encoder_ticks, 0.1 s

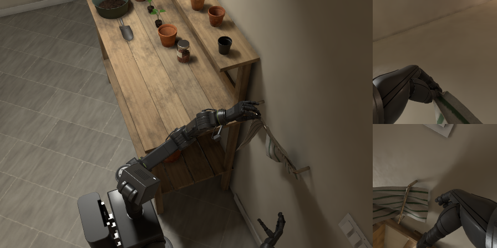R joints 38 55 -32 99 -30 20 -162, 588 -194 108, 9 96 26, 100 -9 0, 81, tips 13 -10 103, 18 89 104, 3 90 105, -11 90 102, -24 88 86. L joints 103 13 -31 81 28 -53 30, 582 45 531, 89 -41 -21, -19 9 -98, 0, tips 11 -39 103, 18 -42 105, 3 -42 107, -10 -38 102, -23 -71 92. Torso joints 567. Camera 22 -661 1623, 22 56 -80, 93 -36 0
2483,2673,1681,3172,1711,2279,203,81,13,-10,103,18,89,104,3,90,105,-11,90,102,-24,88,86,3216,2199,1690,2975,2363,1450,2388,0,11,-39,103,18,-42,105,3,-42,107,-10,-38,102,-23,-71,92,567

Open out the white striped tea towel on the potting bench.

2482,2672,1682,3172,1711,2279,202,81,13,-10,103,18,89,104,3,90,105,-11,90,102,-24,88,86,3345,2192,1689,2853,2486,1429,2323,0,19,-74,77,15,-18,91,5,-26,98,-10,-38,102,-23,-71,92,568
